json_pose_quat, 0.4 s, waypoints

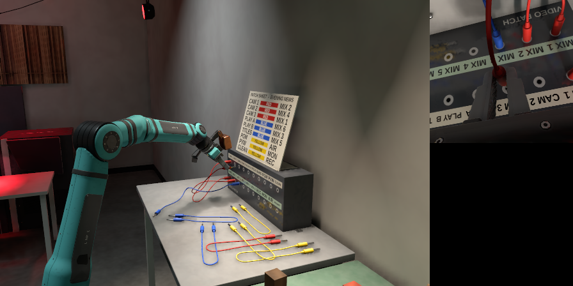R 680 611 164, 65 14 -75, -20 98 1, 14. Camera 390 -941 604, 15 97 -20, 99 -15 -1
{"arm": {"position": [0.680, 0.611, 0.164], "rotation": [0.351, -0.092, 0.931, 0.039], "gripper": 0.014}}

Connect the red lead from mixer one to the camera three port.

{"arm": {"position": [0.682, 0.612, 0.162], "rotation": [0.352, -0.092, 0.931, 0.039], "gripper": 0.000}}
